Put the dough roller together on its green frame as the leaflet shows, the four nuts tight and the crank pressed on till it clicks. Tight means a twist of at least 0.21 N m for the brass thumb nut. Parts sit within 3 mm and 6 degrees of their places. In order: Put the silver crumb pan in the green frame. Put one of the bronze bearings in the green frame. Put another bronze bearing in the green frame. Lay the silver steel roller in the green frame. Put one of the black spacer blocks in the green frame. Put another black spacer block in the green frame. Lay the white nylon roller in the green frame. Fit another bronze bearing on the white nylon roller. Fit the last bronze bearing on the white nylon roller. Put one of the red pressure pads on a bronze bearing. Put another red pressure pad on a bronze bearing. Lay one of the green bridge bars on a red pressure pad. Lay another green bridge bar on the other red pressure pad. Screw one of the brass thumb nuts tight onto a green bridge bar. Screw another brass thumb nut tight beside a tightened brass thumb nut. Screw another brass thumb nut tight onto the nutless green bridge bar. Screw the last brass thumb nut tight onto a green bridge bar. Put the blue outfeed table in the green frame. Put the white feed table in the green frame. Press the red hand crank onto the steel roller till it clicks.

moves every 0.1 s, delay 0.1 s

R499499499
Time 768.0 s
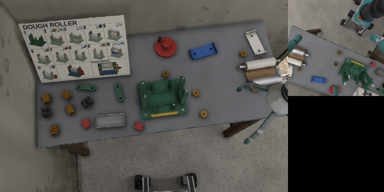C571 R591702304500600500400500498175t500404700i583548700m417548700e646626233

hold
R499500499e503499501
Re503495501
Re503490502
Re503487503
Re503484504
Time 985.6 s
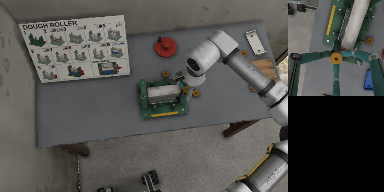C571 R544751341500600500534500594023t500483698i516508698m485510699e611682283

R500498499500576500500t500517494i479490492m519485491
R500497499501576500500t500519494i476489491m521483490e502497498
R499497499501576500500t500521493i474489490m522481489
R499497499500576500500
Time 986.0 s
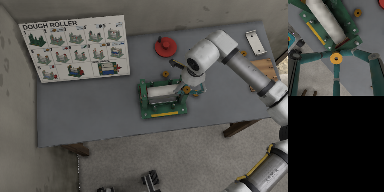C571 R544751341500600501595500532023t500483699i516508698m485510699e611682283

R499497498500576500500
R500497498500576500500
R500497498501576500500t500520493i475489490m521482489
R499497498500576500500
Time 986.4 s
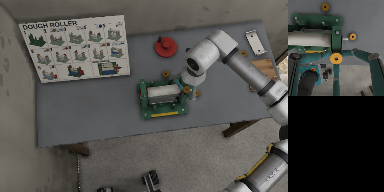C571 R545751341500600500584500446023t500483699i516508698m485510699e611683283

R499497497500576500500i476490491m521482490e502497498
R499497497500576500500
R499497497500576500500
R499497498500576500500
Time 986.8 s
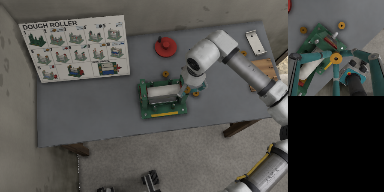C571 R545751341500600500510500400023t500482699i515508698m485509699e611682282

R498497498500576500500
R498497499500576500500
R498497499501576500500t500519493m521481489
R498497499501576500500
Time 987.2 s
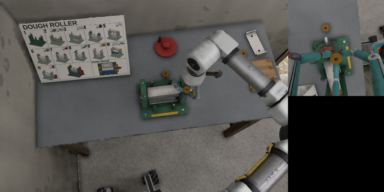C571 R545751341500600500428500431023t500483699i515508698m484509699e611683283

R499497498501576500500e502497498
R499497499500576500500
R499497499500576501500t500520493i475490490
R499497499500572500500
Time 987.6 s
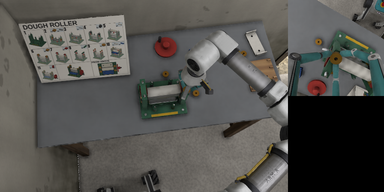C571 R544751341500600500401500513023t500482699i515508698m484509699e611682283

R499497499500551500500
R499497499500527500500
hold
Ri477489490m523482489
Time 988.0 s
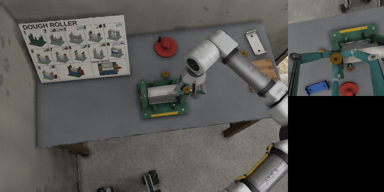C571 R544751341500600500417500555023t500483699i514509698m483508699e611683283

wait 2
Rt500510497i488494496m512491495
R500497499501495500500t500501500i500500501m500500501
R500497499501474500500t500499500i501501500m499500500
R499498499500450500500t500499500i501501500m499500500
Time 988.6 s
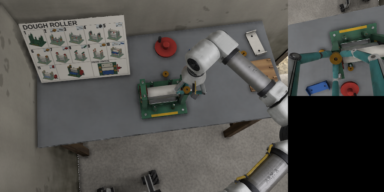C571 R544751341500600500415500552026t500481699i515510699m482509700e611683282

R499499499500433499500t500499499i501500499m498501499
R499499498500427499500t500498500i502500500e501497499
R499499498500425499500t500496500i503501500m497502500
R500498499500424500500t500497500i502501499
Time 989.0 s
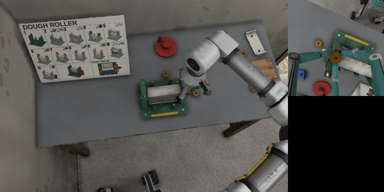C571 R544751341500600500402500479030t500479699i518511699m480510699e611682282

R499499499500424500500i502501500
R499499499500424500500t500499500i502501500m499502500
R499498499500424500500i502501501
R499498499501424500500t500499501
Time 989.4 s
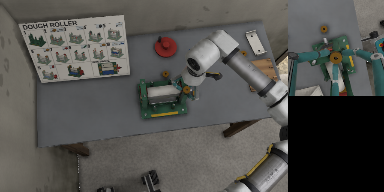C571 R544751341500600500466500406036t500476699i520512699m478512699e611683283

R499498499501424500500t500499501i501500501e501499498
R499499498501424499500i501500500
R499498498500424499500
R499499498500424499500
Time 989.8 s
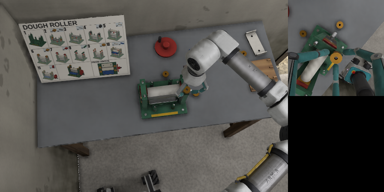C571 R545750341500600501542501409038t500475700i521513699m478512699e611682283

R500499499500424500500
R500498499500424500500e503499497
R500498498500424500500
R499498498500424500500
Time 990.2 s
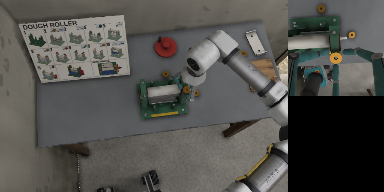C571 R545750341500600501597500477038t500475700i522513699m478512699e611682282

R499498499500425500500
R499497499500425500500
R499497499500424500500e501498499
R499498498500424500500
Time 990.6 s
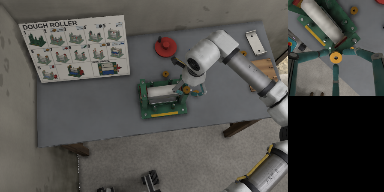C571 R545750341500600501579500562038t500475700i522513699m478512699e611683282

R499499499500424500500
R500499498500424499500
R500499499500424499500
R499499499500428500500
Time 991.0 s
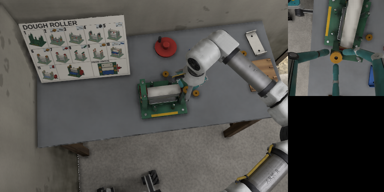C571 R545750341500600500500500600038t500475700i522513699m478512699e611683282

R499499499500449500500
R499499498500473500500
hold
hold
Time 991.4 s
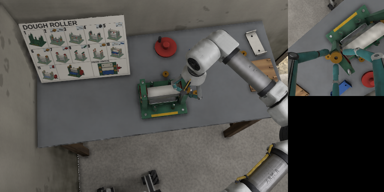C571 R544750341500600500447500585038t500475700i522513699m478512699e611683282

hold
hold
R499498499500501500500t500506500i496498500m504498500
hold
R499498499500502500500t500506499i496498500m504498500e500496500
